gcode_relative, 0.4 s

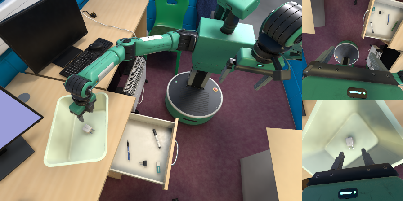R 721 -628 352, 14 -16 -98, -96 22 -17, 54. L 576 -36 611, 0 0 -100, 0 -100 0, 110. Camera 957 -267 1009, -51 -10 -86, -23 97 2

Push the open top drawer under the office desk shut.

T1 G91 G1 X-5.8 Y68.9 Z52.5 A-4.2 B4.0 C4.4 S0.3
T2 G91 G1 X0.4 Y-0.2 Z-0.2
